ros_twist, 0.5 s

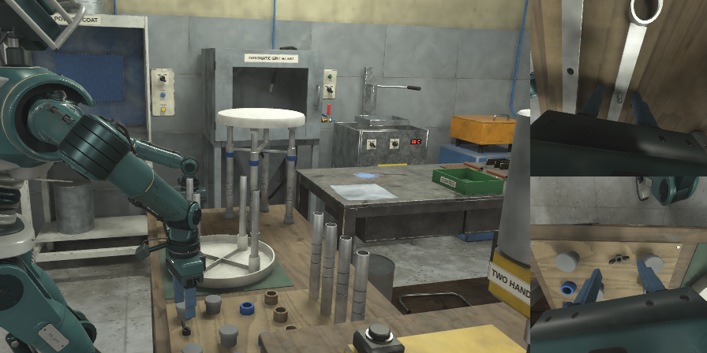R 245 -417 73, 0 0 -100, 12 99 0, 62. L 577 195 17, 0 0 -100, 94 -33 0, 48. Base. Camera -176 -1268 607, 58 78 -25, 81 -59 2

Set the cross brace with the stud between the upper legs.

right_twist: {linear: {x: 0.000, y: 0.000, z: 0.000}, angular: {x: 0.00, y: 0.00, z: 0.00}}
right_gripper: {position: 0.062}
left_twist: {linear: {x: 0.002, y: -0.001, z: -0.005}, angular: {x: 0.00, y: 0.00, z: 0.00}}
left_gripper: {position: 0.010}
cmd_vel: {linear: {x: 0.000, y: 0.000}, angular: {z: 0.000}}
